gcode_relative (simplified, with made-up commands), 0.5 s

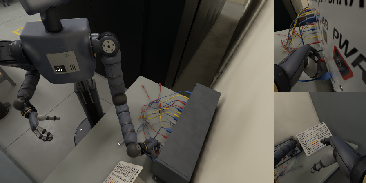R 313 -117 242, 22 86 -46, 97 -14 20, 96, tips 15 -12 123, 21 106 124, 4 106 125, -13 107 122, -28 104 102. L 496 420 51, 30 38 -88, 75 -66 -2, 0, tips 13 -36 107, 18 -55 109, 7 -45 63, -10 -43 56, -22 -42 51. Base. Camera 749 209 979, -62 16 -77, 22 98 3

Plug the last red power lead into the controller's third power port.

T2 G91 G1 X2.1 Y0.9 Z0.1
